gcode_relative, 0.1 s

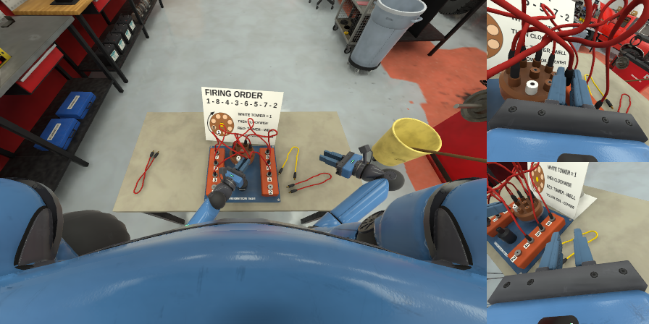R 433 -350 223, 65 61 -44, 68 -73 0, 23. L 442 -11 155, 84 -54 -7, -52 -83 18, 14. Base. Head 0 63. Camera 93 0 832, 45 0 -89, 0 -100 0

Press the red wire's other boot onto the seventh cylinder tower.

T2 G91 G1 X13.3 Y-4.0 Z1.1 A3.9 B1.2 C2.6 S0.4
